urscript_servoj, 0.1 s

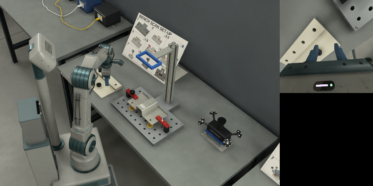R joints -48 8 13 105 -2 67 79, 276 367 89, 0 0 -100, -29 -96 0, 46. Torso joints 270. Base. Camera 4 -1141 1504, 21 68 -70, 96 -28 2
servoj([-0.8399, 0.1373, 0.2221, 1.8326, -0.0385, 1.1751, 1.3714])
rq_move(147)
set_torso([0.270])
set_base([0.000, 0.000, 0.0000])

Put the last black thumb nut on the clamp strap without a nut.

servoj([-0.9410, 0.1928, 0.2177, 1.8062, -0.0460, 1.1439, 1.1319])
set_base([0.000, 0.000, -0.0004])
